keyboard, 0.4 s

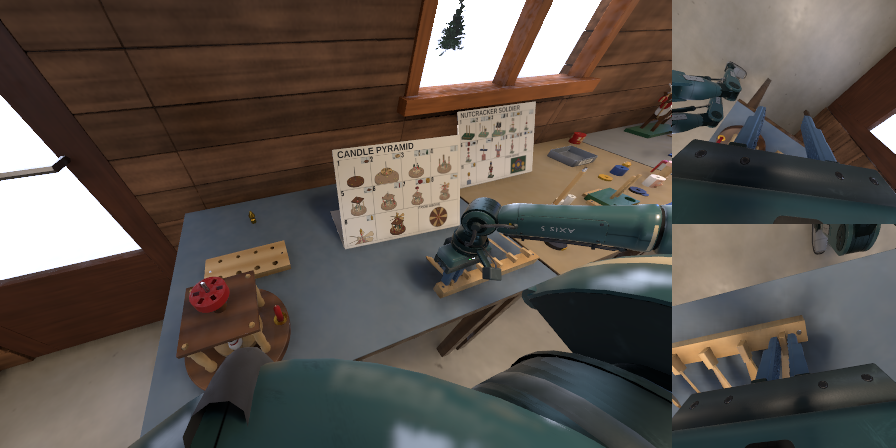R 296 505 326, 3 100 -4, -94 1 -34, 12. L -543 263 36, 1 100 0, -73 0 68, 51. Base. Head -20 43. Camera 548, 0 69 73, 100 0 0

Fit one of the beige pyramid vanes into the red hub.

R> r7 x7
